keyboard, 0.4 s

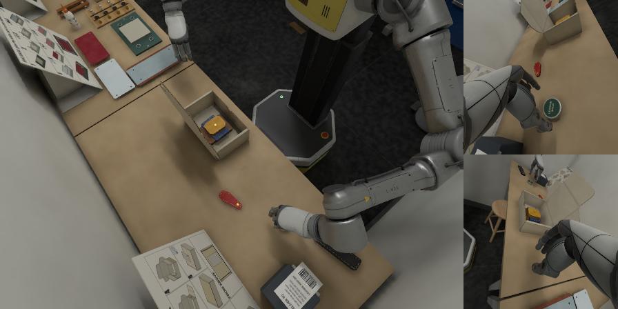R -210 710 746, 0 100 0, 12 0 -99, 31, tips 15 27 134, 25 74 136, 7 74 135, -11 74 131. L 129 790 120, -1 100 1, 93 1 -38, 55, tips 11 -2 134, 16 -100 136, 7 -47 80, -11 -43 71. Base. Camera 1654, -5 91 40, 100 5 0

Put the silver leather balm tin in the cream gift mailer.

L> f35 x5 thumb 1 -4 0 index 0 2 0
